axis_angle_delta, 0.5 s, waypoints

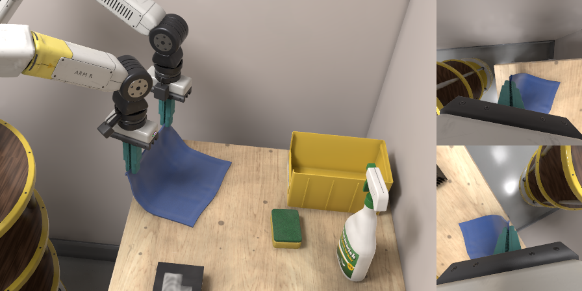R 552 29 1000, -3 1 -100, -95 30 3, 4. L 605 205 1001, -3 1 -100, 96 -29 -3, 3. Camera 783 -889 1951, -3 73 -68, 99 9 5

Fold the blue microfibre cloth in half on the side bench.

right position: 5.3 -2.0 0.1; rotation: 0.26 0.96 0.03 3.9; gripper: 0.0
left position: 5.1 -2.0 0.0; rotation: 0.32 0.95 0.01 4.0; gripper: 0.0
